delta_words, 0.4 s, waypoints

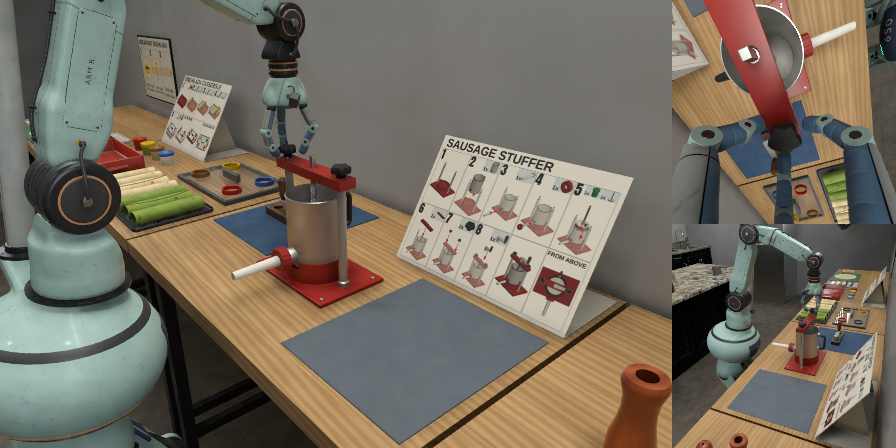R -111 298 1115, 0 100 0, -98 0 22, 49, tips 0 -33 146, 28 16 146, -28 16 146. Base. Camera 566, -1 40 92, 100 3 0

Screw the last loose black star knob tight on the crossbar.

R down 1 away 1 ccw 37 close 1t500501500i500500500m500500500 B500500500
